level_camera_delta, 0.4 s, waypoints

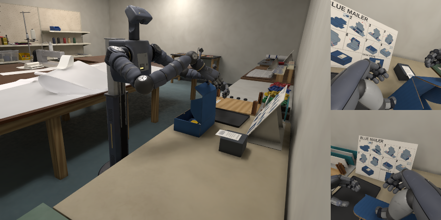R 294 269 1239, 27 82 51, 88 0 -47, 46, tips 15 17 125, 21 78 125, 4 78 125, -12 78 122, -28 81 109. L 359 350 1349, -47 43 -77, -85 0 52, 47, tips 15 -16 124, 21 -78 125, 4 -78 125, -12 -78 122, -28 -80 109. Base. Camera 1347, 1 34 94, 100 -3 0

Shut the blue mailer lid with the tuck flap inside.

R500500500500500500501t500500500i500500500m500500500r500500500l500500500 L476524473475500515501t500500500i500500500m500500500r500500500l500500500 B500500500
